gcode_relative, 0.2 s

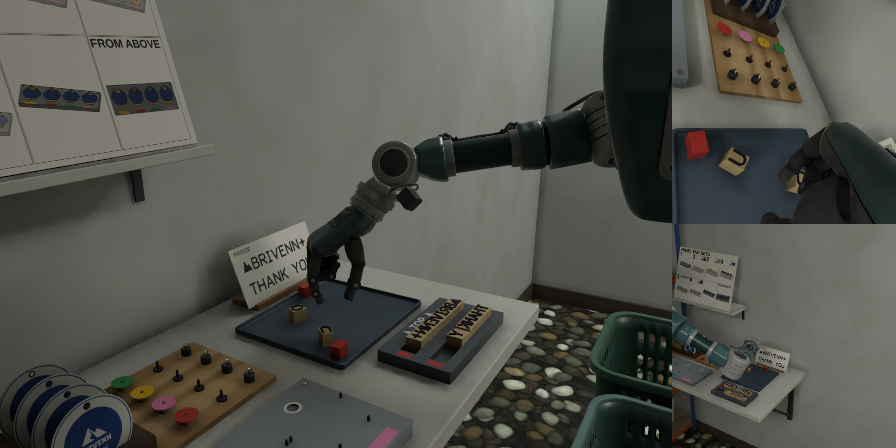R 490 -284 62, 2 2 -100, 71 70 2, 18, tips 15 24 124, 15 70 126, 6 43 74, -10 40 66, -21 39 60. Base. Camera 87 390 412, 49 -83 -29, -87 -50 -3

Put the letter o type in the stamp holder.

G91 G1 X27.8 Y3.6 Z-0.3 A-0.5 B0.4 C7.3 S18.1
